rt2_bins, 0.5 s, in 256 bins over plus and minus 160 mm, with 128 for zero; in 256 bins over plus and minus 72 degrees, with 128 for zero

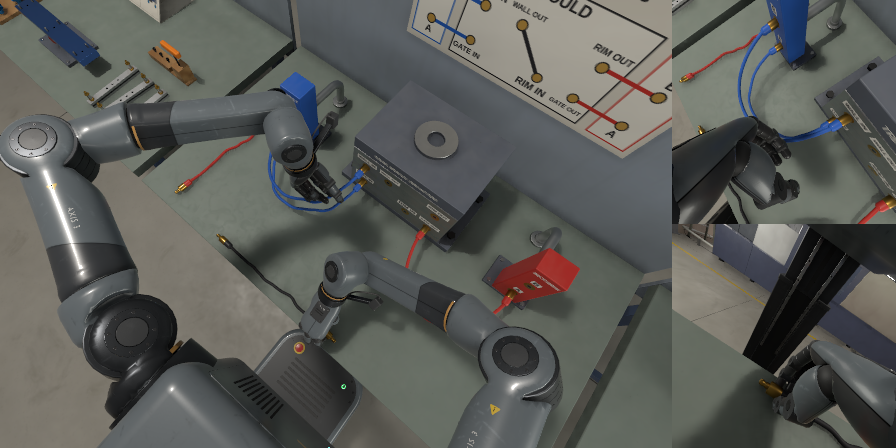R 258 49 19, -7 -11 -99, -100 3 6, 11, tips 16 33 123, 25 61 125, 6 60 124, -13 40 62. L 493 212 188, 9 -71 -70, -2 -71 71, 31, tips 17 -23 124, 26 -70 125, 6 -71 125, -13 -41 67. Base. Camera 250 6 871, 27 21 -94, 62 -78 0

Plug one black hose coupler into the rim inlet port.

0 153 130 170 127 123 146 255 128 128 128 128 128 128 128 128 128 128 128 126 128 128 128 128 128 128 173 128 128 128 128 128 128 128 128 128 128 128 128 128 128 128
